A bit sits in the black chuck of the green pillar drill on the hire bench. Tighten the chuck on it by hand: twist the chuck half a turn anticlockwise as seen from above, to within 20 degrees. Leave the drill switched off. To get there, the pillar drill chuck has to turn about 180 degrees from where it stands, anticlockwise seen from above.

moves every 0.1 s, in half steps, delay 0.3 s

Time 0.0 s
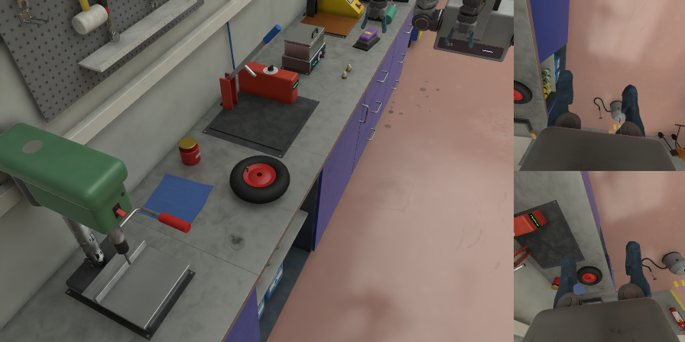C546 R611712653500600500589500454072e666662690 L688716624500600500589500454072e751667643

hold
B501500500
B504501498
B507502497
B511503495
B515503493
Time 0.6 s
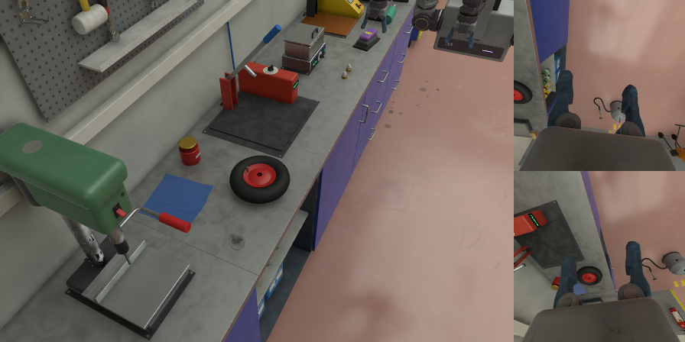C546 R611712653500600500589500454072e666662690 L688716624500600500589500454072e751667643

B519504491
B522505490
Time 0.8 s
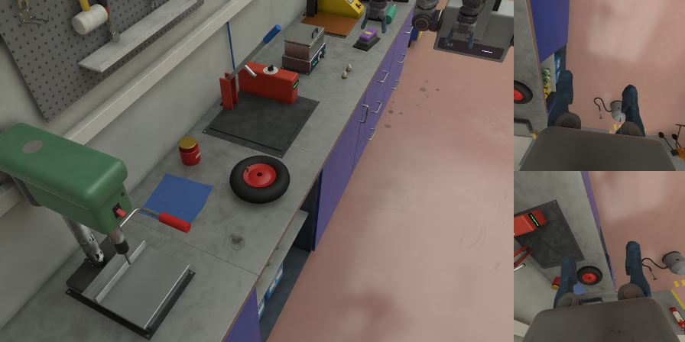C546 R611712653500600500589500454072e666662689 L688716623500600500589500454072e750667642

B526506489
B529507487
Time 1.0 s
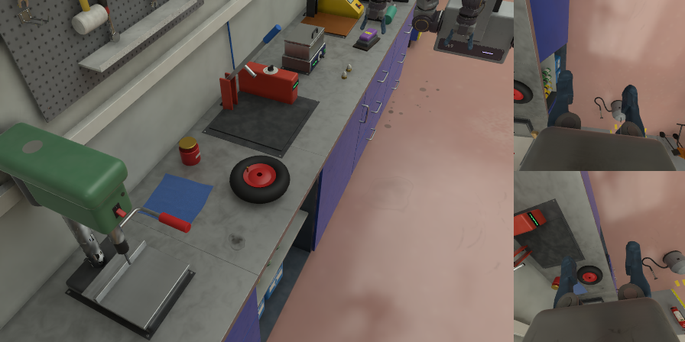C546 R610712651500600500588500453072e665662687 L687716620500600500588500453072e749667639

B533508485
B536508484
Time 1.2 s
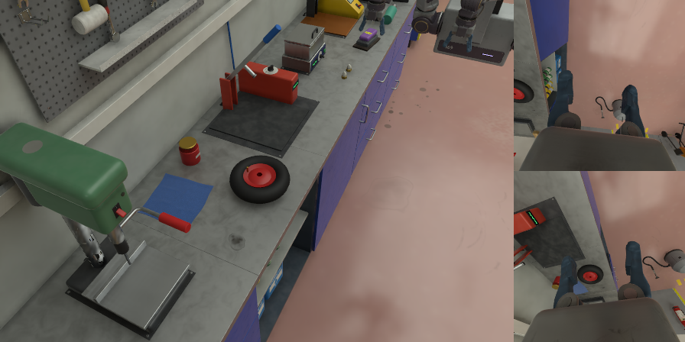C546 R608712648500600500588500452072e664662684 L684716617500600500588500452072e747667634

B539509482
B542509481
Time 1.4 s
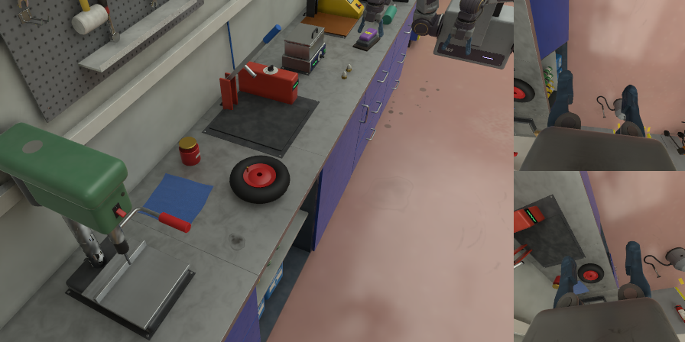C546 R606712644500600500587500450072e662662679 L681716611500600500587500450072e744667628

B546510479
B549511478
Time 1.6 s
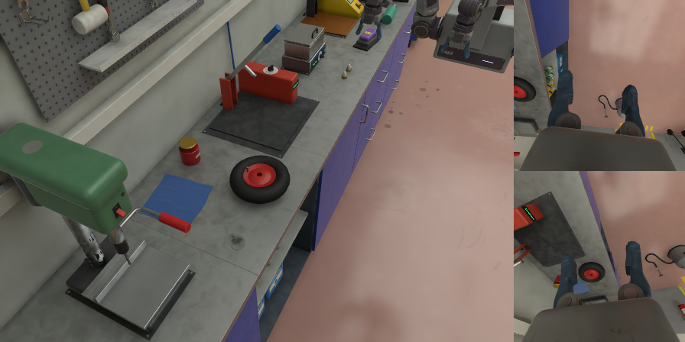C546 R604712641500600500586500448072e660662673 L679716607500600500586500449072e741667620

B552512477
B554512476
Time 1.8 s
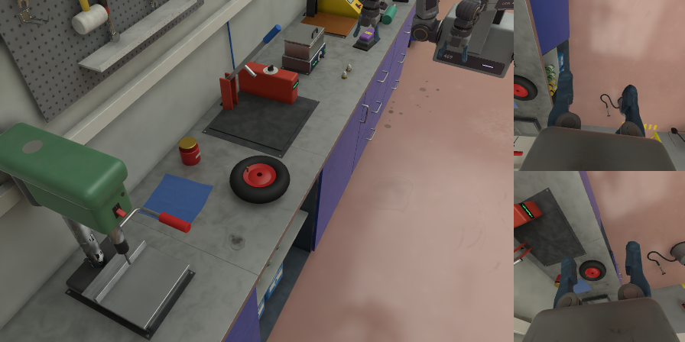C546 R601712636500600500584500446072e657662666 L675716600500600500584500446072e737667611

B557512475
B559513473
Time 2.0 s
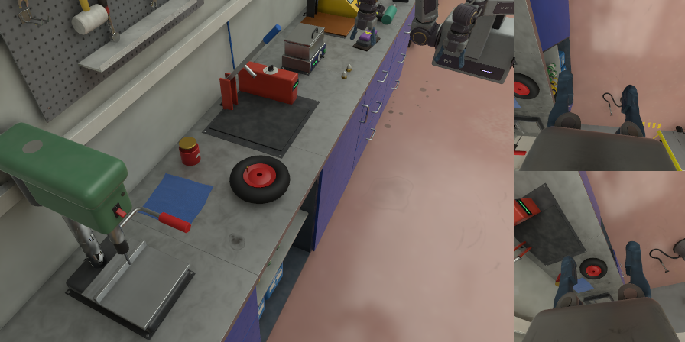C546 R595712629500600500582500443072e654662659 L668716590500600500582500443072e732667601

B561513472
B563514471
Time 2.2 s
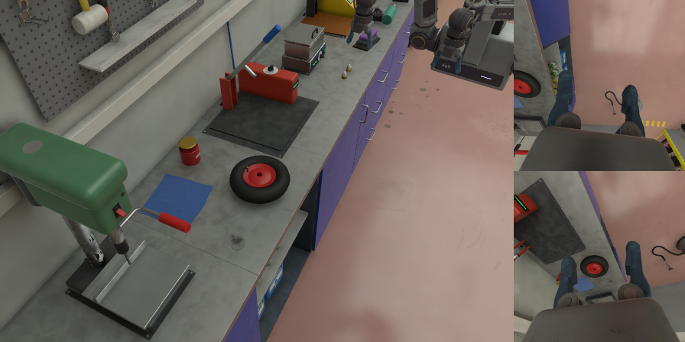C546 R590712623500600500580500440072e650662650 L661716581500600500580500440072e726667589

B566514471
B568514470
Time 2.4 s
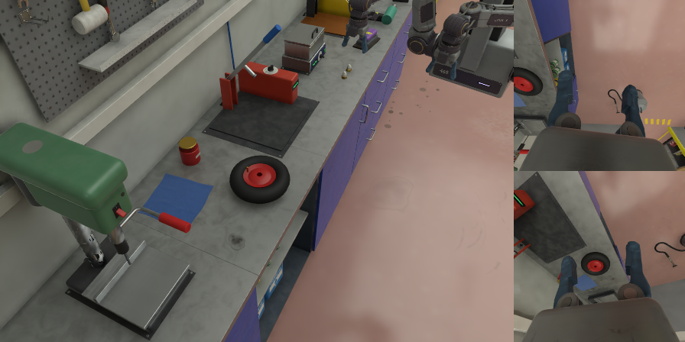C546 R585712616500600500578500437072e646662641 L654716571500600500578500437072e719667577

B570515469
B571515468
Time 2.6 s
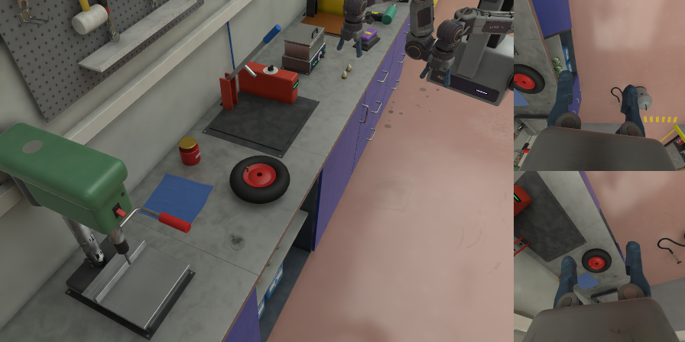C546 R578712609500600500575500434072e640662632 L646716562500600500575500434072e711667565

B572515468
B573515467
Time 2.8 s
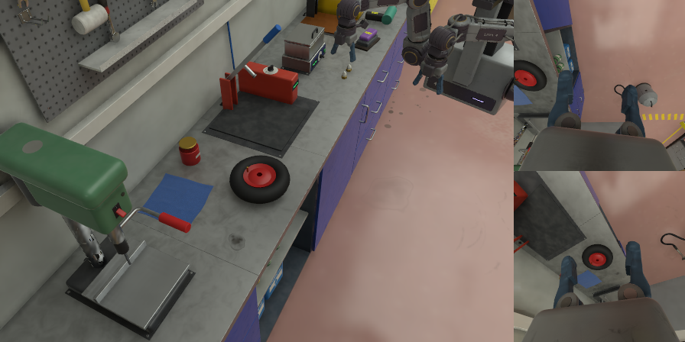C546 R571712602500600500572500430072e634662621 L636716551500600500572500430072e701667552

B574516467
B575516466
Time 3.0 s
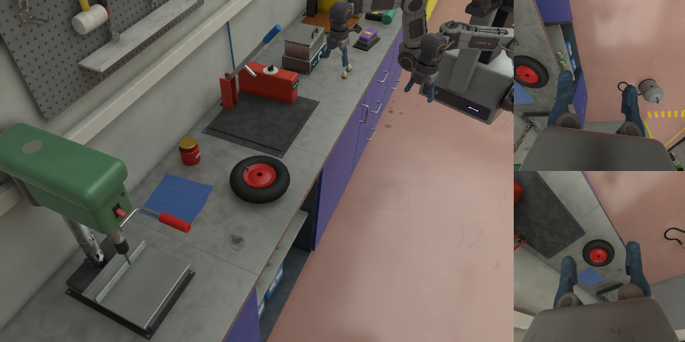C546 R563712595500600500568500427072e627662611 L626716541500600500569500427072e691667539

B576516466
B576516466
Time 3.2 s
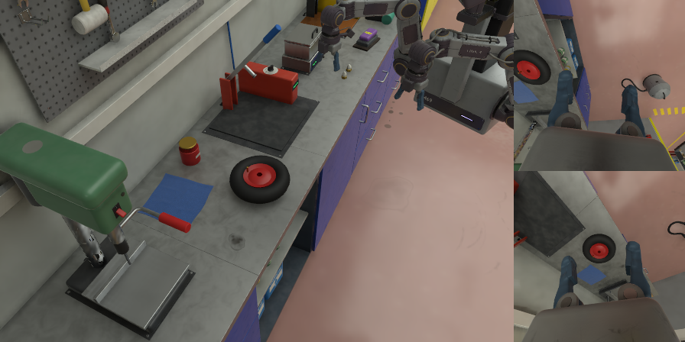C546 R555712588500600500565500424072e619662601 L615716531500600500565500424072e680667526

B576516466
B576516466
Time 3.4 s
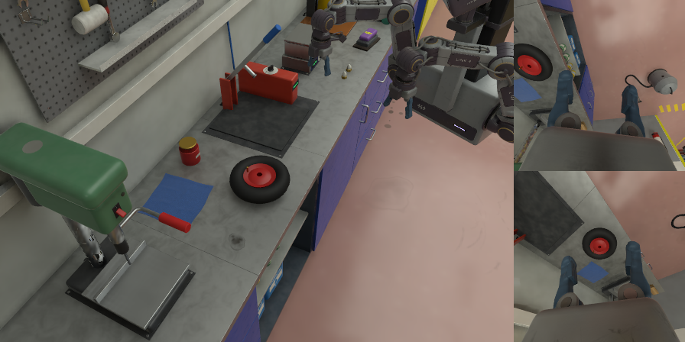C546 R548712583500600500562500421072e611662591 L606716524500600500562500422072e668667513

B576516466
B576516466
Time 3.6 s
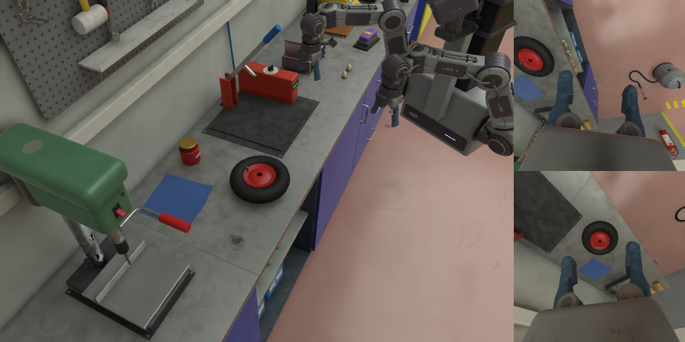C546 R536712575500600500557500418072e602662582 L591716513500600500557500418072e654667500

B576516466
B575516466
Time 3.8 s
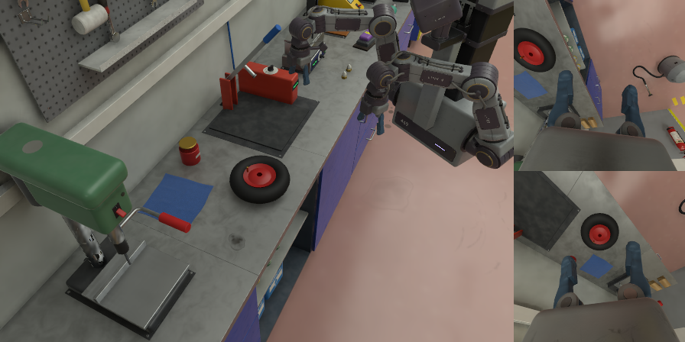C546 R527712569500600500553500415072e593662573 L578716504500600500553500415072e641667489

B574515467
B573515467
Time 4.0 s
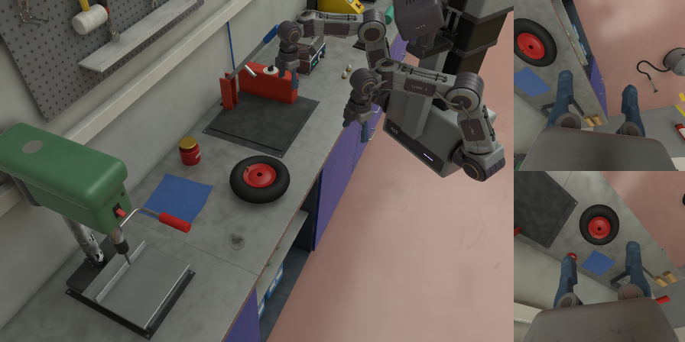C546 R517712564500600500548500412072e583662564 L564716496500600500548500412072e626667478

B571515468
B570515468
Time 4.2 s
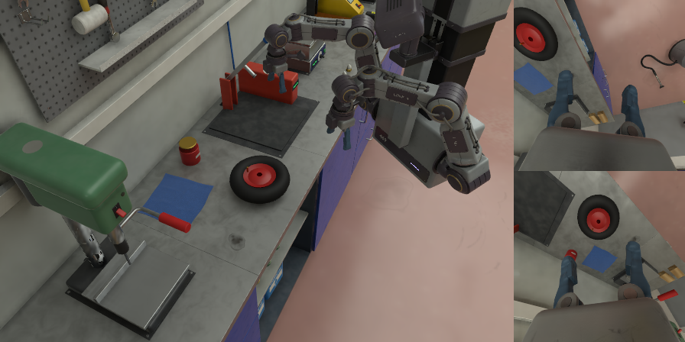C546 R507712559500600500544500410072e572662556 L551716489500600500544500410072e612667467

B568515469
B567514470
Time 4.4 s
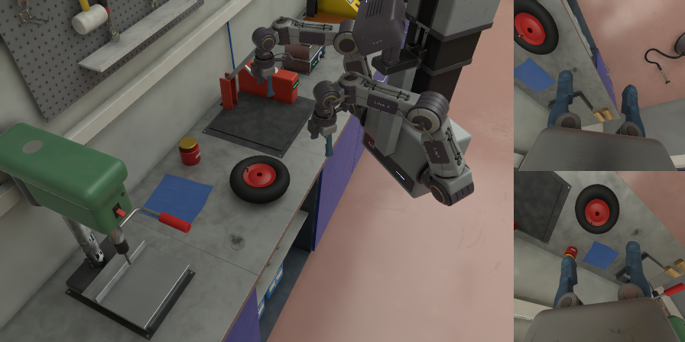C546 R496712555500600500539500408072e562662549 L537716483500600500539500408072e597667458

B565514471
B563513472
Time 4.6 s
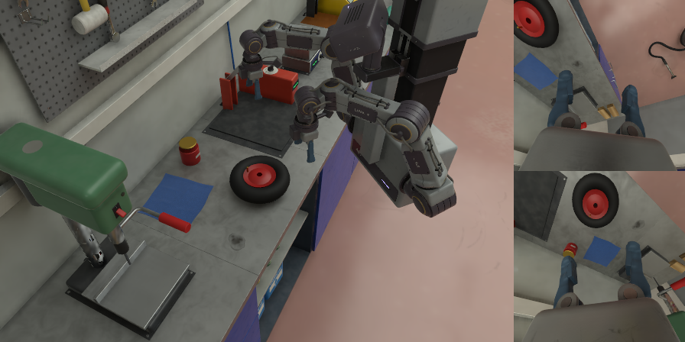C546 R487712551500600500535500406072e552662542 L524716478500600500535500406072e583667450

B560513473
B558513474
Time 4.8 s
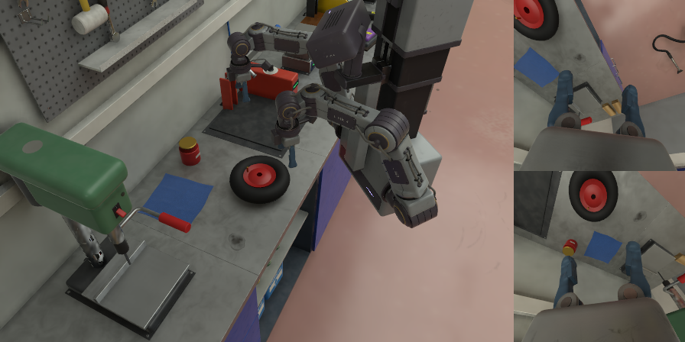C546 R479712549500600500532500405072e542662536 L514716474500600500532500405072e568667443

B556512475
B553512476
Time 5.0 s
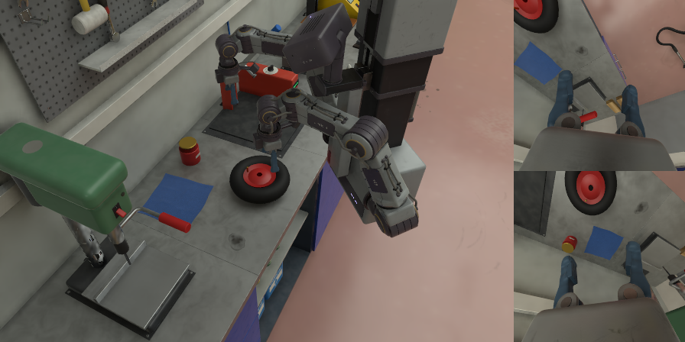C546 R468712546500600500527500404072e532662531 L498716469500600500527500404072e555667437

B550511477
B547511479
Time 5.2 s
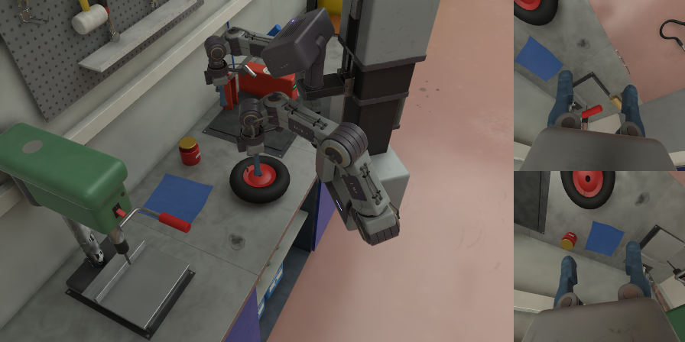C546 R459712544500600500523500403072e523662527 L487716467500600500523500403072e542667432

B544510480
B541509482
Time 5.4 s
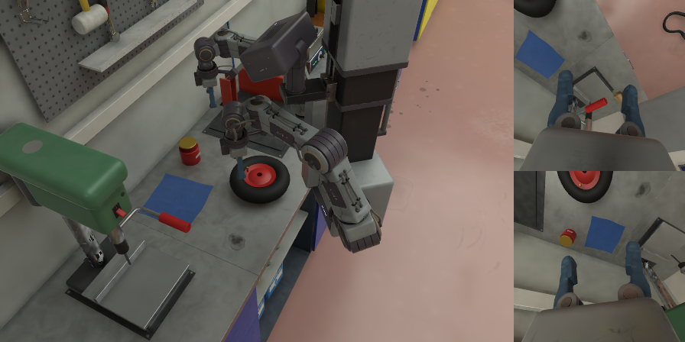C546 R453712543500600500520500402072e514662523 L478716465500600500520500402072e530667427

B538508483
B535508484
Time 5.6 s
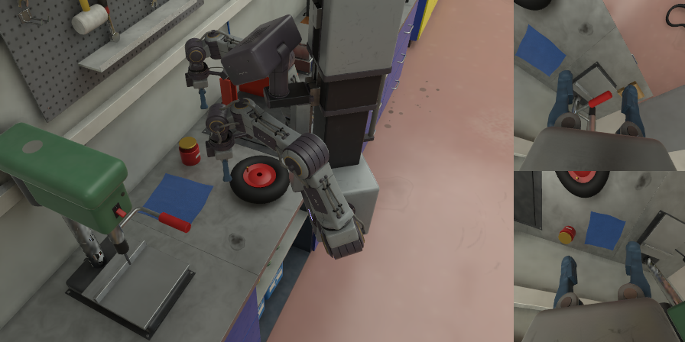C546 R444712542500600500516500401072e506662520 L466716462500600500516500401072e519667424

B531507486
B528507488
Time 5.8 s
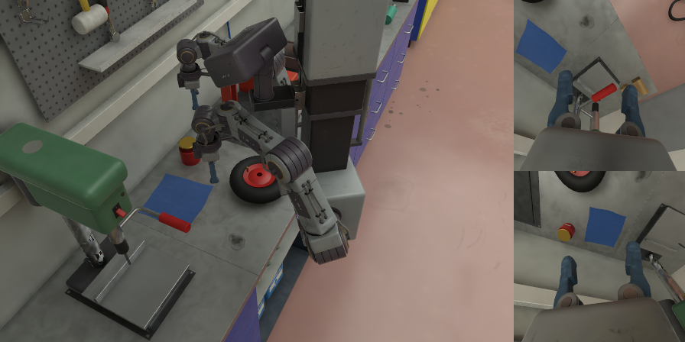C546 R438712541500600500513500401072e500662518 L458716461500600500513500401072e509667421

B524506489
B521505490
